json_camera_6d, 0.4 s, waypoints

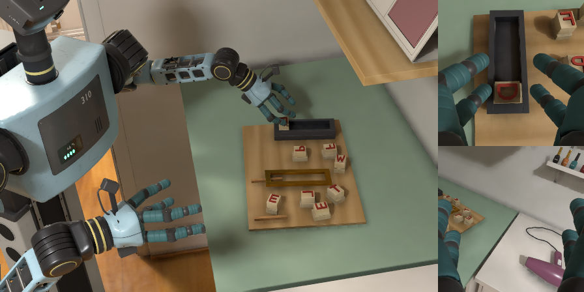R -68 104 1150, 88 -29 38, 45 27 -85, 112, tips 19 -66 131, 19 66 131, -19 66 131, -19 -66 131. L 185 -95 1814, 77 54 34, -8 61 -79, 42, tips 19 29 131, 19 -29 131, -19 -29 131, -19 29 131. Base. Camera 1141, -8 -79 -61
{"right": {"position": [-0.068, 0.104, 1.150], "rotation": [-0.148, -0.919, -0.366, 0.451, 0.267, -0.852], "gripper": 0.112, "thumb": [0.019, -0.066, 0.131], "index": [0.019, 0.066, 0.131], "middle": [-0.019, 0.066, 0.131], "ring": [-0.019, -0.066, 0.131]}, "left": {"position": [0.185, -0.095, 1.814], "rotation": [0.636, -0.574, -0.516, -0.085, 0.613, -0.786], "gripper": 0.042, "thumb": [0.019, 0.029, 0.131], "index": [0.019, -0.029, 0.131], "middle": [-0.019, -0.029, 0.131], "ring": [-0.019, 0.029, 0.131]}, "base": [0.000, 0.000, 0.000]}

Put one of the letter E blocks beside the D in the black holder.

{"right": {"position": [-0.068, 0.104, 1.150], "rotation": [-0.148, -0.919, -0.365, 0.451, 0.265, -0.852], "gripper": 0.112, "thumb": [0.019, -0.066, 0.131], "index": [0.019, 0.066, 0.131], "middle": [-0.019, 0.066, 0.131], "ring": [-0.019, -0.066, 0.131]}, "left": {"position": [0.174, -0.068, 1.754], "rotation": [0.470, -0.267, -0.841, -0.690, 0.483, -0.539], "gripper": 0.042, "thumb": [0.019, 0.029, 0.131], "index": [0.019, -0.029, 0.131], "middle": [-0.019, -0.030, 0.131], "ring": [-0.019, 0.029, 0.131]}, "base": [0.000, 0.000, 0.000]}
